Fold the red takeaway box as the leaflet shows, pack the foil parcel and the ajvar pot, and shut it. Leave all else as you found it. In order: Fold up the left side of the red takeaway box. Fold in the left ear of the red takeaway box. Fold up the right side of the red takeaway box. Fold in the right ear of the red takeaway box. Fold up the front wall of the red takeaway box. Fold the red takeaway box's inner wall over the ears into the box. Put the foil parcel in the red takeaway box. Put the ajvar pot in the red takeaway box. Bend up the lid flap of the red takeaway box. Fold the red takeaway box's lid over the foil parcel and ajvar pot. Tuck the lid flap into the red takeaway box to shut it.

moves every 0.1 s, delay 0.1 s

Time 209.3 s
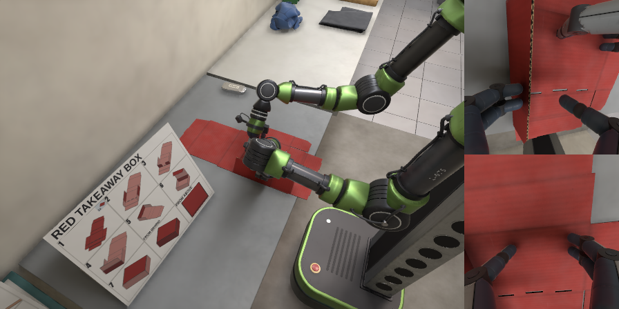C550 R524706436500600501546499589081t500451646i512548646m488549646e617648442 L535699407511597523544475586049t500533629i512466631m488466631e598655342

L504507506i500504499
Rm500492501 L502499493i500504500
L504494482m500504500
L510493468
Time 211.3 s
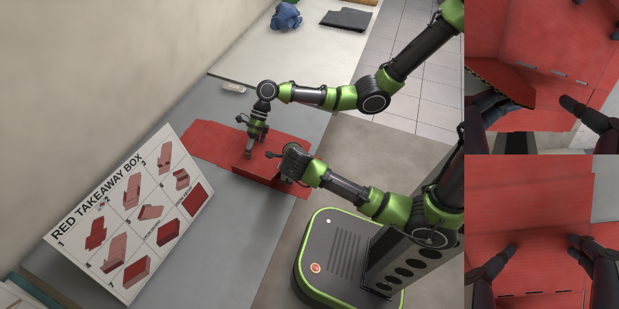C550 R524706436500600501546499589081t500451645i512548646m488548646e617648442 L549702407500596527517473595048t500533629i512467631m488468631e619654330

L462501517502482502500i500502500
L471502510502488501500
L485502504
L509501495i500501499
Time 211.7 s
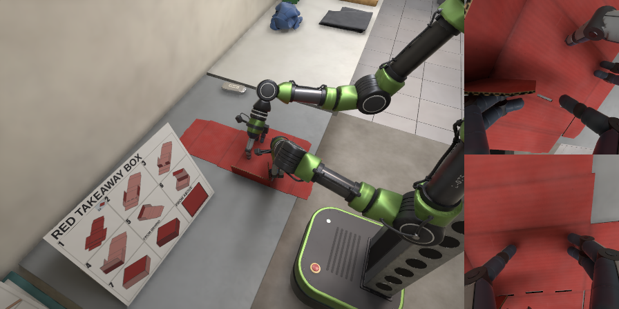C550 R524706436500600501546499589081t500451646i512548647m488548646e617648442 L538702412493596528499472596048t500533629i512468631m488468631e614655333

L528499488500499500500
L538499476
R503510500m500491502 L538495467
R504497502 L527479468i500499501
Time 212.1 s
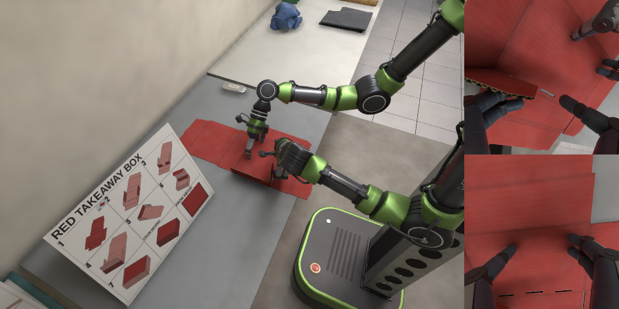C550 R524706436500600501546499589081t500451646i512548647m488548646e617648442 L544702409492596529497471596047t500533629i512469630m488468631e620654329

R505484504 L516464476
R504481503i500499500m500495500 L506466487
R502484503t500508500i500493500m500498499 L503479494i500499500
Rt500516499i500488500m500495498
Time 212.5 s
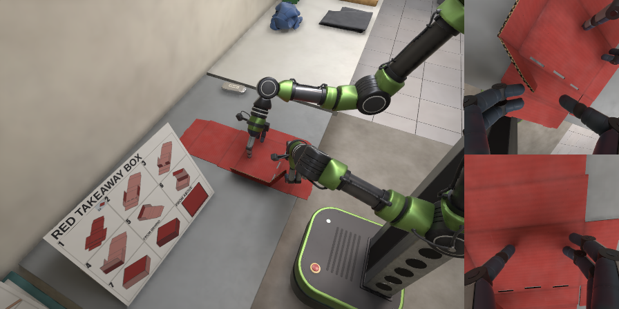C550 R524702436501600501546499589080t500448646i512551647m488541648e618648442 L550693401492595529497471596048t500533629i512469631m488468631e629651324

Rt500500499i500499500m500506499
Rt500495500m500509500
Rt500492500m500509500
Rt500497500
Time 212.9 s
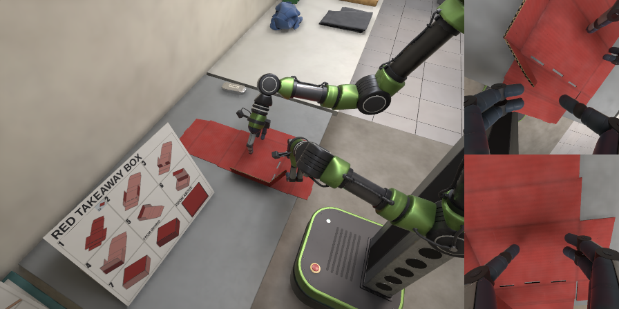C550 R525701437500600501546499589074t500454646i512545647m488544647e618648442 L551691400493596529497471596048t500533629i512468631m488468631e630651324

hold
L502501500
hold
hold
L502501499
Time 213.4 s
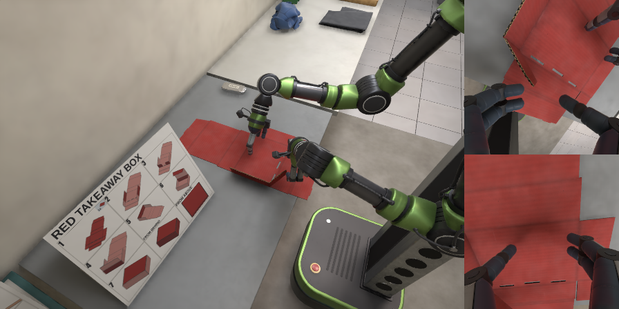C550 R525701437501600501546499589080t500451646i512548647m488548647e618648442 L551691400493596529497471596048t500533629i512468631m488468631e630651324

hold
hold
hold
R517495511 L500483502
R530490520 L500468503
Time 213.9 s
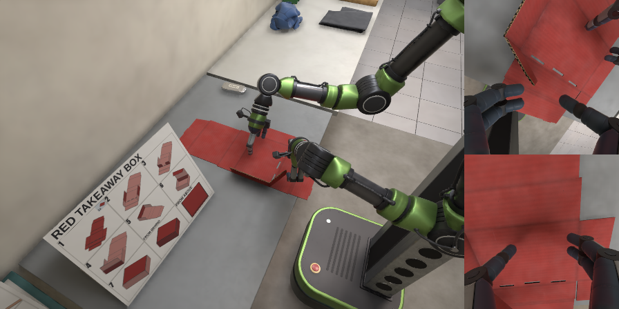C550 R525701437501600501546499589080t500451646i512548647m488548647e618648442 L551691400493596529497471596048t500533629i512468631m488468631e630651324

R531490520 L500468503
hold
hold
L500499500
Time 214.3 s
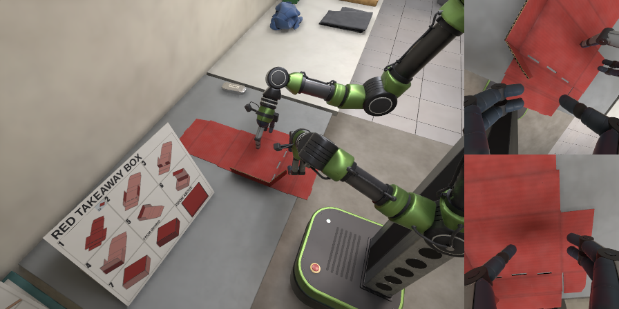C550 R533698442500600501546499589080t500451646i512548647m488548647e625651443 L551682401492596529497471596048t500533629i512468631m488468631e628651325

hold
hold
hold
R519501505494500503500t500504500i500496499m500496500 L488500503494505501500t500504506i500496506m500496506
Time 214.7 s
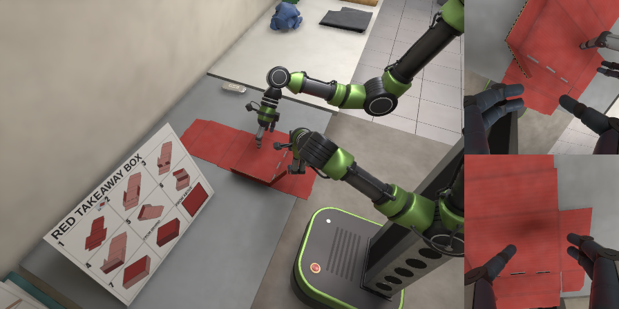C550 R533698443501600501546499589080t500451646i512548647m488548647e625651443 L551682401493596529497471596048t500533629i512468631m488468631e628652325

R537502511489499506500t500511490i500488489m500488490 L475500505488510502500t500513516i500492514m500491514
R553503516484499508500t500512489i500488488m500488489 L464499508483513502500t500520515i500484514m500484514
R556504518483499508500t500511487i500491489m500490488 L460498510481515502500t500521509i500475509m500475509
R549509518486500507500t500507498i500496499m500496499 L459498510481515502500t500522503i500476504m500476504
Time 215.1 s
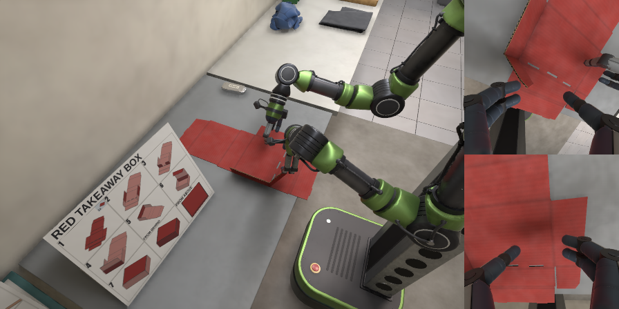C550 R542698445496600492545509589059t500461639i512536638m488537639e635653443 L545682402493598520505481598071t500546643i512458643m488458643e619654330

R539514517489500506500t500502496i500498496m500499496 L459498510480516502500
R527521516t500505498i500496498m500497498 L459498510480515502500t500508500i500493500m500493500
R518523515t500514494i500490496m500490496 L459498510480515502500
R510518511t500500499i500501500m500500499 L459498511481515502500
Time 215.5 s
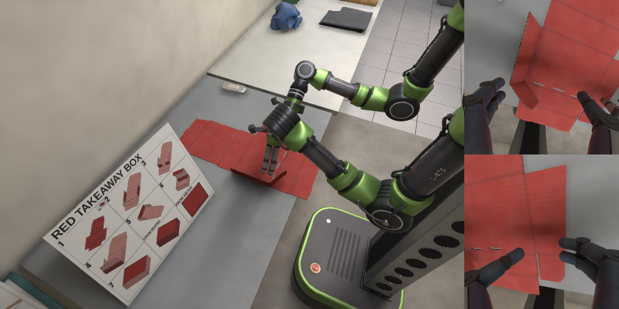C550 R555701450488597478544525586048t500467633i512531633m488532634e647655441 L532681405493600499522502598115t500567646i512434647m488434647e599655343

R505511506t500506494i500495496m500494495 L460501510481515502500
Rt500492499i500505498m500504498 L466513510484514502500
Ri500504499 L473528508487511502500
L484543506492507501500
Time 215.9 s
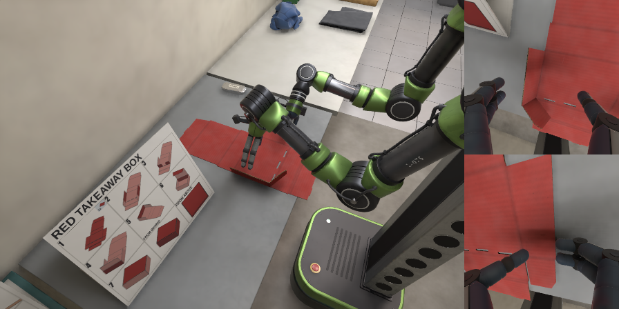C550 R557706453488597477544526586037t500473628i512527630m488527630e648655441 L518682408489597480537523590115t500567646i512434647m488434647e584651355

L492551504
L498546501
L501537499
L501527498
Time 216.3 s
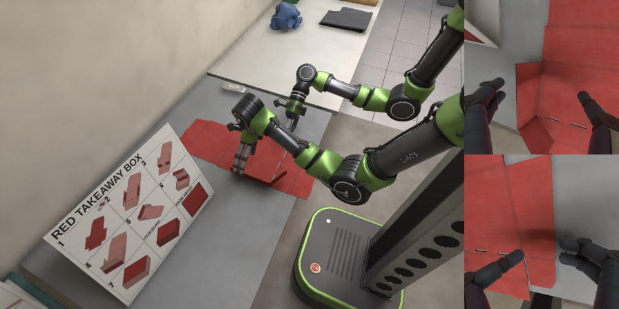C550 R557706453488597478544525586048t500467629i512532631m488531631e648655441 L514696409487596473543529586115t500567646i512434647m488434647e581650357

L501522497
L500520497
L500521496
L500521496
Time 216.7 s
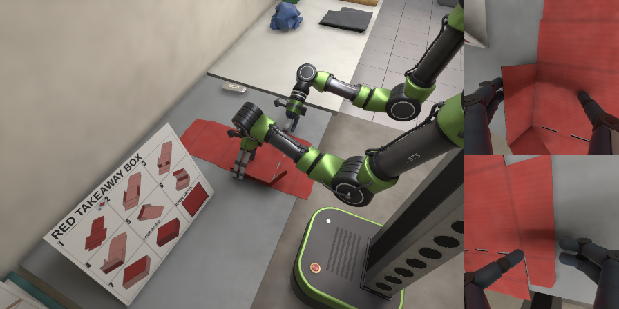C550 R558705453488597478544525586048t500467629i512532631m488531631e648655441 L514702409487596476543528586115t500566646i512434647m488434647e582650356

Lt500502500
hold
L501518497t500503500
hold
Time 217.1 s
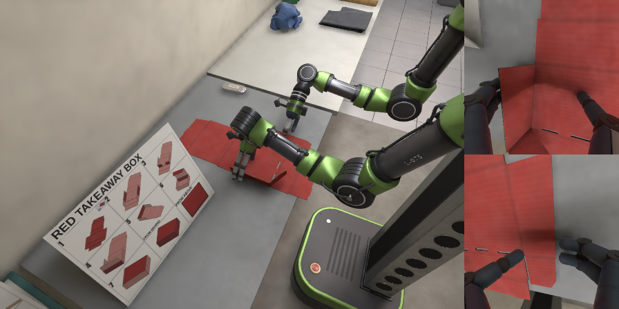C550 R558706453488597478544525586048t500467629i512532631m488531631e648655441 L514703409489597480544523587114t500566645i512434647m488434647e582650355

hold
Lt500504501
Lt500504501
R497502501 Lt500504500
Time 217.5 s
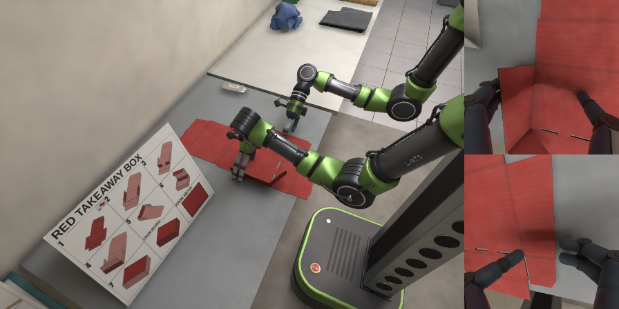C550 R558706453488597478544525586048t500467629i512532631m488531631e648655441 L514703409489598481544522587114t500566646i512434647m488434647e582650355

Lt500505499
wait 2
Lt500505499
R499501501
Lt500506499
R499503501
R500508501 Lt500506499
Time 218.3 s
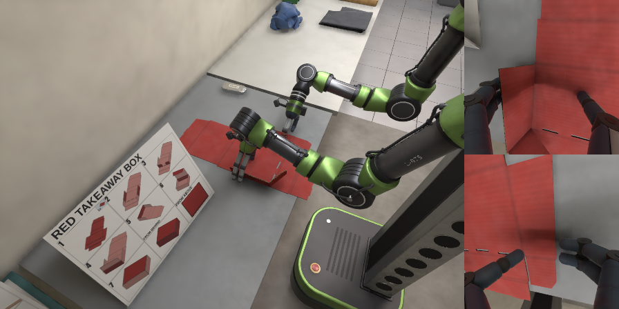C550 R557705453488597478544525586048t500467629i512532631m488531631e647655441 L514703409489598481544522587114t500566646i512434647m488434647e582650355

R501512500 Lt500506498
R501512500
R500509500
R498506499 Lt500507499
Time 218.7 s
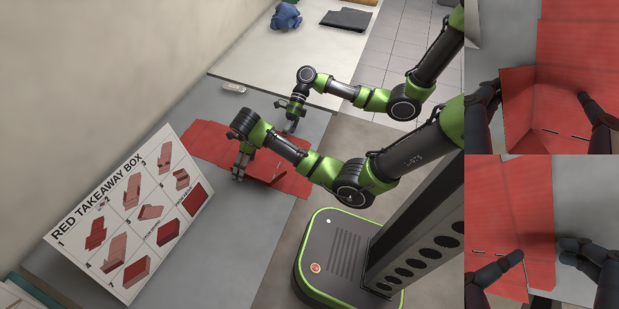C550 R558708453488597478544525586048t500467629i512532631m488531631e648655441 L514703409489598481544522587115t500566646i512434647m488434647e582650355

R497504497 Lt500507499
R496503495
R495502494 Lt500507498
R495502493m500501500
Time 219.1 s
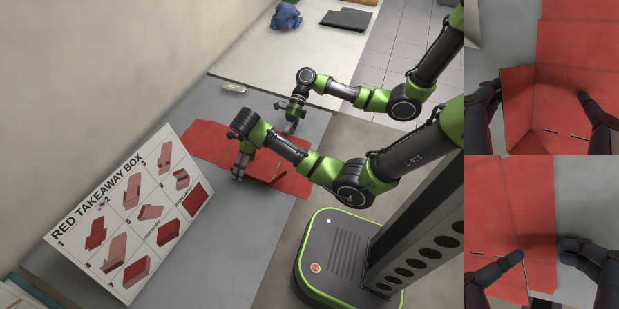C550 R557709452488597478544525586048t500467629i512532631m488532630e648655441 L514703409489598481544522587115t500566646i512434647m488434647e582650355

R496502495
Lt500507498
R498500498
R497495497i500498500m500498500
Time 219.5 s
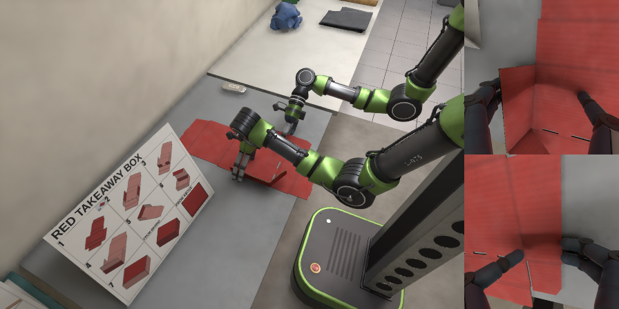C550 R557708451488597478544525586050t500467629i512534631m488534630e648655441 L514703409489598481544522587115t500566645i512434647m488434647e582650355

R497489496i500497499m500497500
R496485495i500496499m500496500 Lt500508499
R495483493i500494499
R493482490m500493499
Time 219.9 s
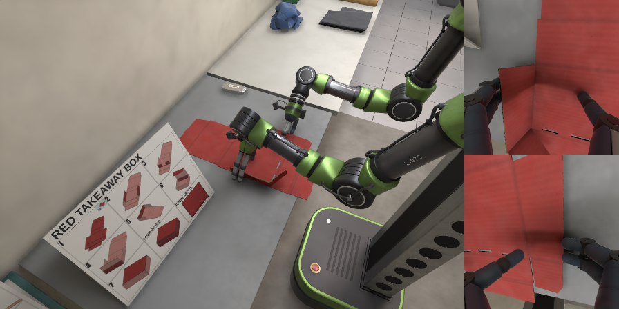C550 R556706450488597478544525586052t500467629i512536631m488536631e648655441 L514703409489598481544522587115t500566645i512434647m488434647e582650355

R491482487i500492498 Lt500509498
R490483484i500490498m500490498
R493487489m500489497
R499493502i500488497m500488497 Lt500510497
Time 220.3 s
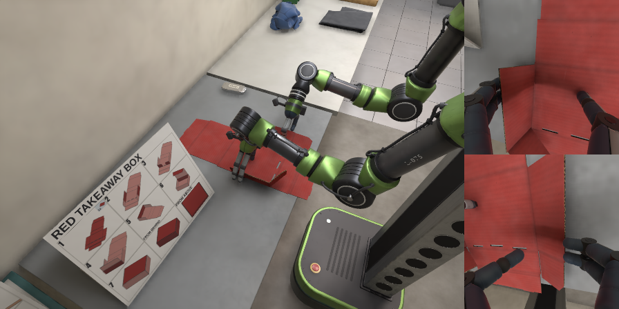C550 R555699447489597479544524586054t500467629i512537632m488538632e647655441 L514703409489597481544522587114t500566646i512434647m488434647e582650355

R506504516i500489498m500488498
R510516524m500492499 Lt500510497
R511526524i500502501m500502501
R508533516i500505501m500505501
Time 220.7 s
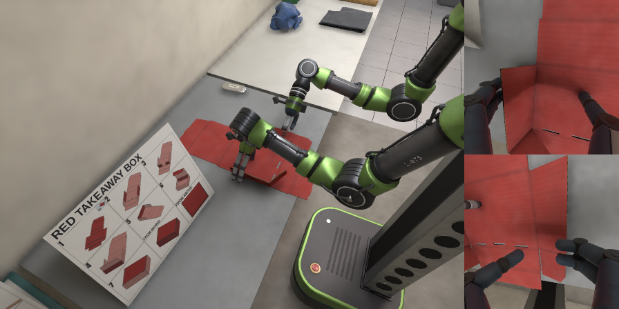C550 R556698449488597478544525586042t500467629i512526629m488526629e647655441 L513703409489598481544522587117t500568645i512434647m488434647e582650355

R503530507i500506501m500506501
R498521498 Lt500508498
R494512492
R492506487
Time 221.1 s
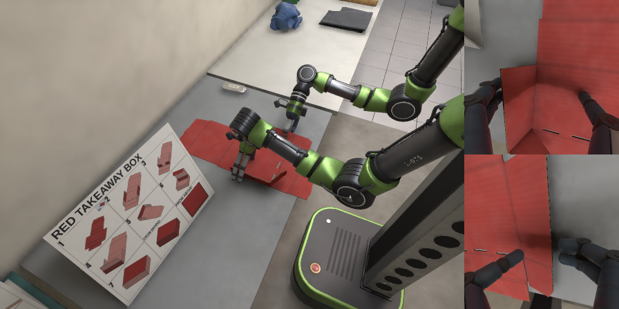C550 R558707453488597477544525586047t500467629i512531630m488531630e648655441 L513703409489598481544522587116t500568645i512434647m488434647e582650355

R492502486
R493497487
R494491489
R493483489
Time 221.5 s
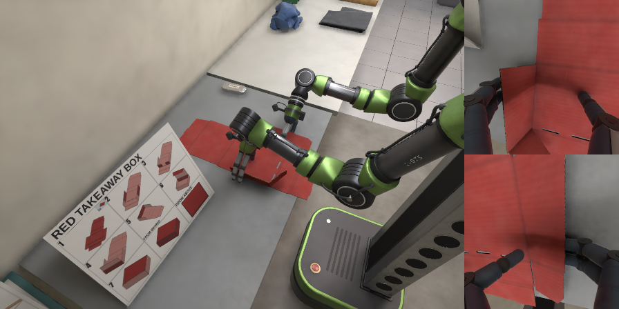C550 R556708449488597478544525586048t500467629i512532630m488532630e648655441 L514703409489598481544522587116t500567646i512434647m488434647e582650355

R491479487 Lt500508498
R489477482i500499500m500499500
R487480477i500498500 Lt500508497
R485485473
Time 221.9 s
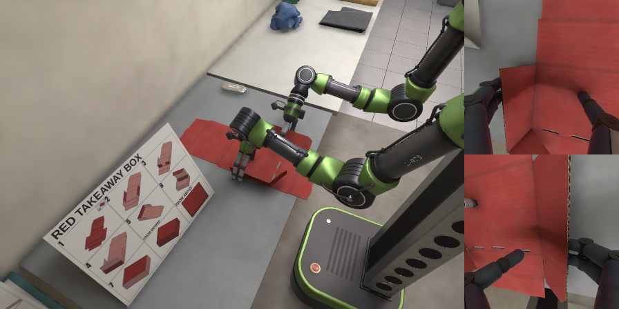C550 R554702444488597478544525586050t500467629i512534631m488534631e647655440 L514703409489598481544522587115t500567646i512434647m488434647e582650355

R484492471m500497499
R484499470i500496499
R485505472m500496499
R487511475
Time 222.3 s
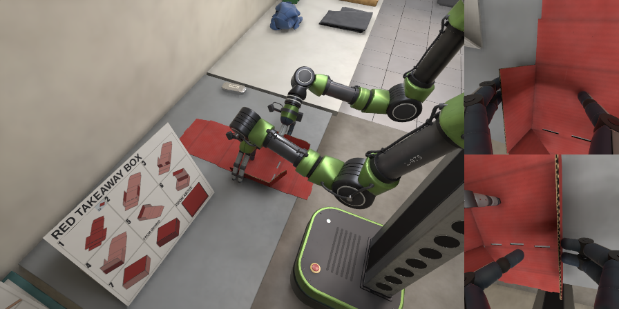C550 R549698435488597478544525586050t500467629i512534631m488534631e646655440 L514703409489598481544522587115t500567645i512434647m488434647e582650355

R489512481i500496499m500496499
R493510489i500496499m500496499
R500504498 Lt500508499
R509497506
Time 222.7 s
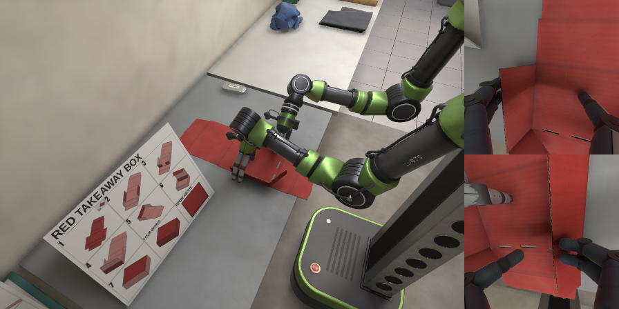C550 R546700429488597478544525586049t500467629i512532630m488533630e644655440 L514703409489597481544522587116t500567645i512434647m488434647e582650355

R522494510i500497500
R536494512
R547499512
R552507509i500500501 Lt500508498
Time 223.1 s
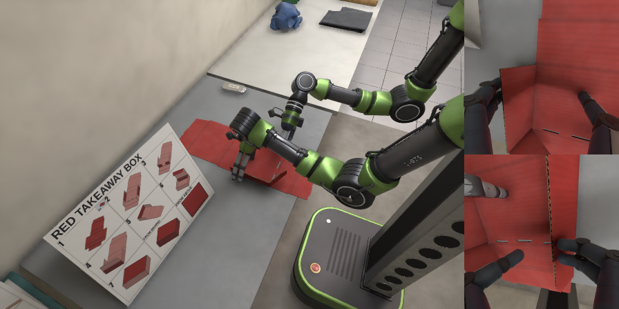C550 R551698431488597478544525586046t500467629i512530630m488530630e649655439 L514703409489598481544522587116t500567646i512434647m488434647e582650355

R548516505i500501501m500501501
R536523498
R521523489500501500500i500502500m500502501
R508514478500504500500
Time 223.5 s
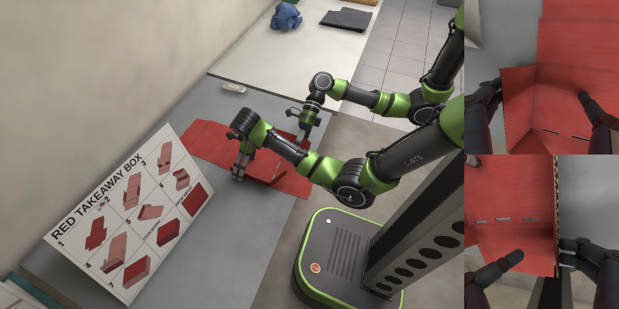C550 R567701432488597478544525586047t500467629i512530631m488530631e663655435 L514703409489598481544522587116t500567646i512434647m488434647e582650355

R496504472500508501500
R484497471501512502500
R477495477501515503500
R474496485500515503500
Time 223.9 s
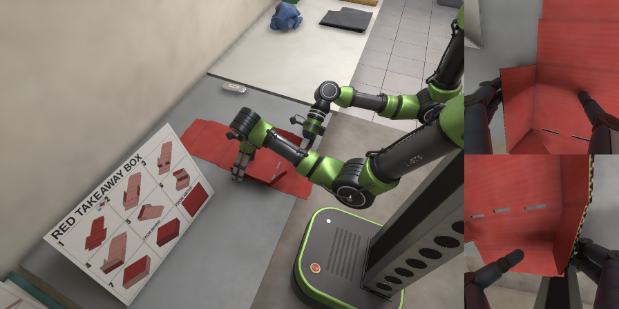C550 R568704425486597479549525583049t500467629i512533631m488532631e668654435 L514703409489598481544522587116t500567646i512434647m488434647e582650355

R474497492500514502500
R475499496500513502500i500498499
R473499499500514502500
R467500505500518503500
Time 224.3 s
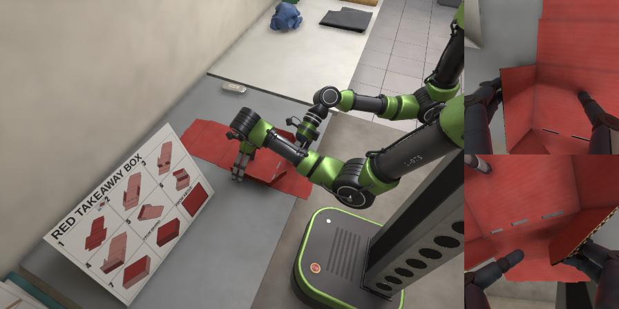C550 R560702421480597483562526574049t500467629i512533631m488532631e667654437 L514703409489598481544522587116t500567646i512434647m488434647e582650355

R462500512500520503500i500498500
R461501520499520503500
R467502521499516502500i500498500
R479503516
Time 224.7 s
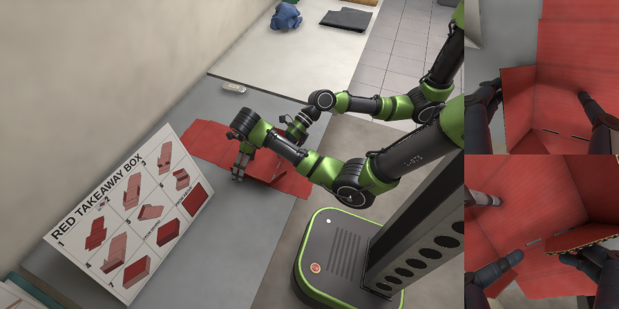C550 R549701423475596487575528560048t500467629i512532631m488532631e662655437 L514703409489598481544522587116t500567646i512434647m488434647e582650355

R496502505
R515500491
R533499483
R546499486
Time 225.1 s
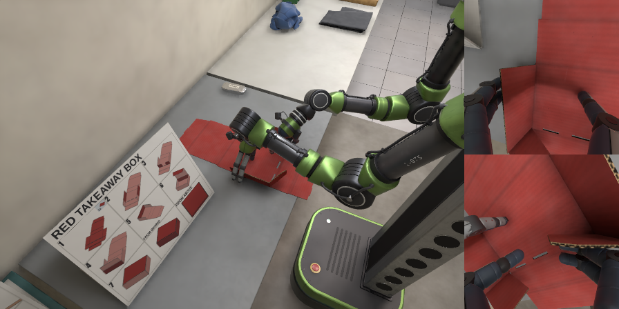C550 R545701426473596489579529554047t500467629i512531630m488532631e660655437 L514703409489598481544522587116t500567646i512434647m488434647e582650355

R547490493500500500500i500501500
R537473500
R523465503 Lt500507498
R510473503
